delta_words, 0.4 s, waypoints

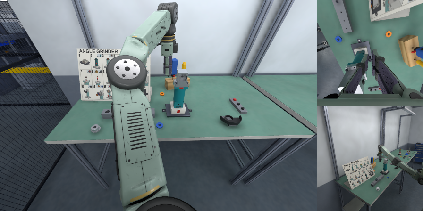R 48 250 602, 4 100 3, 16 -3 99, 8. Base. Head 9 39. Camera 482, 0 63 78, 100 0 0

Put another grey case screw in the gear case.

R right 27 up 7 near 26 tipnear 2 ccw 8 tipright 2 close 2 B500500500
